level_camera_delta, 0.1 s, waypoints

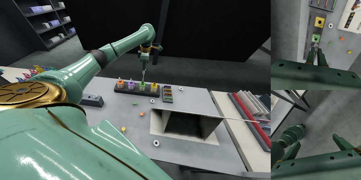R 549 196 -329, 0 100 0, 77 0 -63, 110. L 59 369 527, -1 100 0, -17 0 -99, 12. Base. Head 39 49. Camera 635, 0 75 66, 100 0 0

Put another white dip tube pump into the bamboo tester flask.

R499500500500500500500 L500516500500500500488 B500500500 E495499
